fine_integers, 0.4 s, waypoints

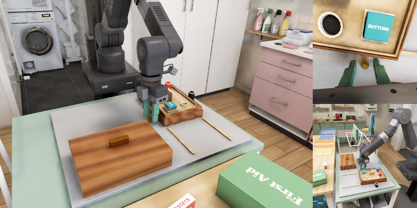R 610 -21 35, 0 0 -100, 96 26 0, 33. Base. Camera 1202 -292 435, -79 39 -48, 43 90 2
60976,-2055,3532,19049,24968,2,3291,0,0,0

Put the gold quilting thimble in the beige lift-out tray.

60991,-2037,3360,19052,24966,2,1391,-9,24,-2
